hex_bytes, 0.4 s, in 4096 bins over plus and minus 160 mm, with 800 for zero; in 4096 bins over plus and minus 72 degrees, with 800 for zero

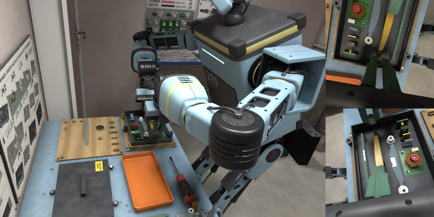R 0 504 823, 17 76 -63, -96 0 -26, 0. L 25 479 715, -7 96 25, 96 0 27, 12. Base. Camera 1399, 4 48 88, 100 -9 0

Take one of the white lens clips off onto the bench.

7D980E6468077117F8BED570889824800800800FFF800800800
